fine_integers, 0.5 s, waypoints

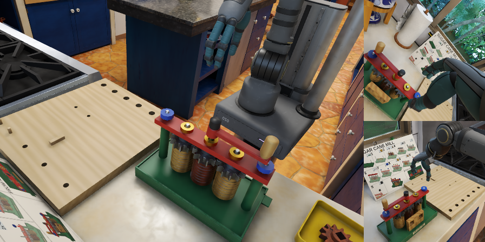R 457 50 300, 0 0 -100, 99 14 0, 60, tips 13 5 104, 18 78 106, 3 78 105. Base. Camera 846 267 471, -63 -48 -61, -67 74 11
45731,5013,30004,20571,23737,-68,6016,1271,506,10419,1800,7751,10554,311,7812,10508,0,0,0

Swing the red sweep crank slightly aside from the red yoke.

47633,11020,28991,17150,26289,-42,4326,1267,1256,10420,1796,6633,10555,363,6842,10516,-19,-7,-1
